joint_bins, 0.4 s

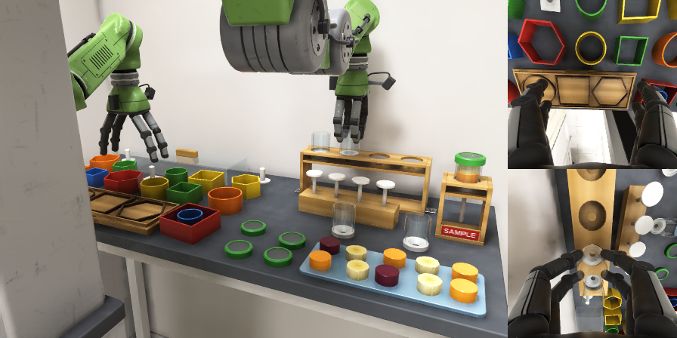R joints -2 28 43 33 133 130 -45, 638 -177 159, 0 0 -100, -100 0 0, 23, tips 19 -20 146, 18 20 146, -18 21 146, -18 -21 146. L joints 12 -39 75 77 117 152 -165, 394 263 137, 0 0 -100, 0 -100 0, 126, tips 18 74 147, 18 -74 147, -18 -74 147, -18 74 147. Torso joints 806. Base. Camera -295 -391 387, 85 43 -31, 44 -90 -2

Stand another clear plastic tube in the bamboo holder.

128 131 120 128 133 121 133 17 128 128 128 128 128 128 128 128 128 128 127 129 127 130 127 126 128 128 128 255 128 128 128 128 128 128 128 128 128 128 128 128 128 128 128 128
